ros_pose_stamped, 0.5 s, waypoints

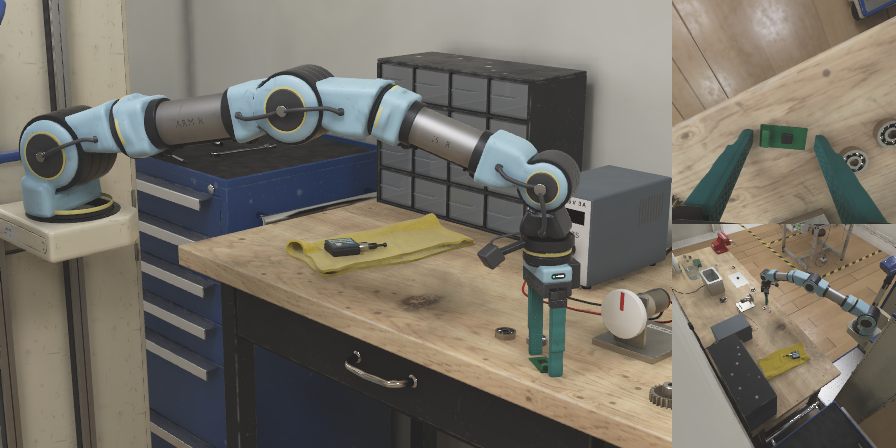R 493 -803 912, 2 -2 -100, 51 86 0, 65. Camera -634 -1681 1501, 63 73 -28, 76 -65 -1
pose: {position: {x: 0.4930, y: -0.8032, z: 0.9123}, orientation: {x: 0.266, y: 0.964, z: -0.005, w: 0.012}}
gripper: {position: 0.0655}

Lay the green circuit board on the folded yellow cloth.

pose: {position: {x: 0.4931, y: -0.8033, z: 0.9103}, orientation: {x: 0.265, y: 0.964, z: -0.006, w: 0.011}}
gripper: {position: 0.0549}
